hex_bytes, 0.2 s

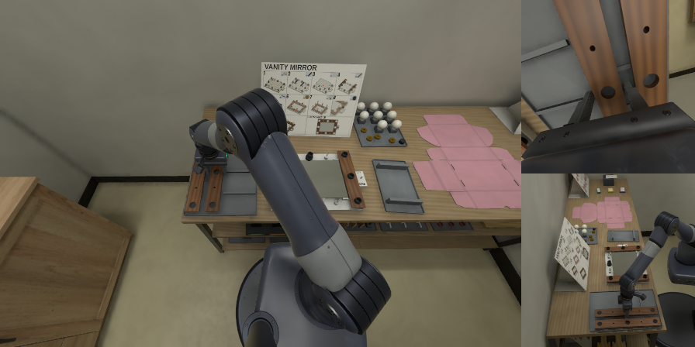R -178 689 442, 0 100 0, -100 0 -1, 57. Base. Camera 1515, 0 85 53, 100 0 0

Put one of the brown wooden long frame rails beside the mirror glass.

80080180080C7FE7FFD4F800800800
